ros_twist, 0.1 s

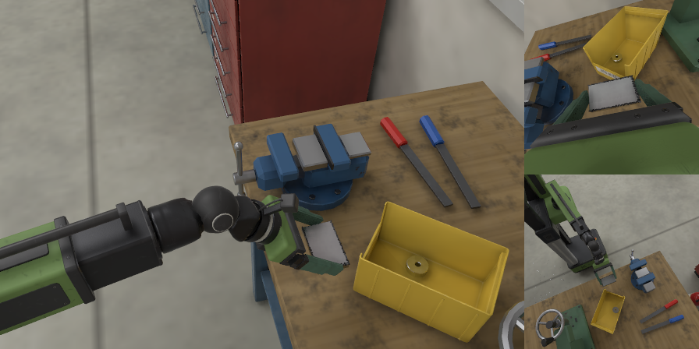R 161 -788 999, 0 -75 -66, -100 0 0, 100. Camera -307 -556 1776, 64 -16 -75, -25 -97 -1

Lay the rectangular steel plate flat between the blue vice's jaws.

twist: {linear: {x: -0.001, y: 0.014, z: 0.036}, angular: {x: 0.11, y: 0.00, z: 0.00}}
gripper: {position: 0.086}
